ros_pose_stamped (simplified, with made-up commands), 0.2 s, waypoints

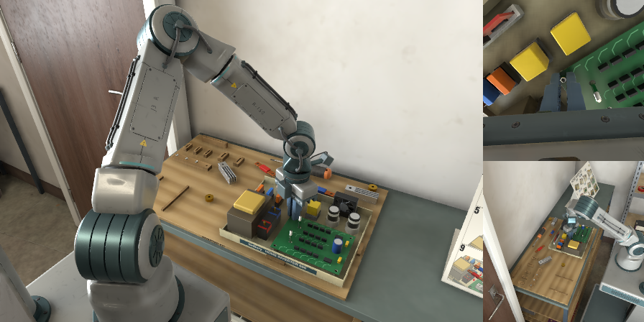R 489 -100 41, 0 -1 -100, -43 -90 0, 7. Base. Camera -158 -390 702, 67 47 -57, 56 -83 -2
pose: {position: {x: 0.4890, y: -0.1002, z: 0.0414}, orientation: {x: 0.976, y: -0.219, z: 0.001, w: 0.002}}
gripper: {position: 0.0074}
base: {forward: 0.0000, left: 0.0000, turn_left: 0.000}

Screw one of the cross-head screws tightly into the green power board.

pose: {position: {x: 0.4898, y: -0.1010, z: 0.0433}, orientation: {x: 0.976, y: -0.218, z: 0.002, w: 0.003}}
gripper: {position: 0.0002}
